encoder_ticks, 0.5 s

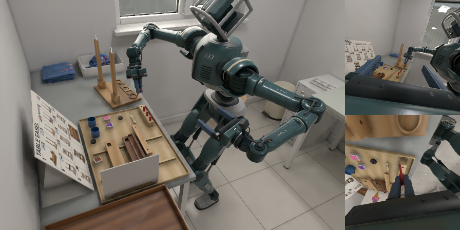R joints 83 64 -89 119 -77 60 -63, 400 -156 118, 4 53 -84, -92 -30 -24, 10. L joints 87 114 -99 108 8 78 -103, 302 380 302, 34 -93 14, -94 -35 0, 110. Torso joints 356. Base. Camera 779 981 876, -37 -70 -61, -90 42 6
2994,2780,1033,3400,1176,2725,1333,10,3038,3349,925,3272,2142,2938,872,110,356,0,0,2048

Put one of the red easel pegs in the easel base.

3019,2820,1034,3453,1084,2777,1222,0,3038,3349,925,3272,2142,2938,872,110,356,0,0,2048
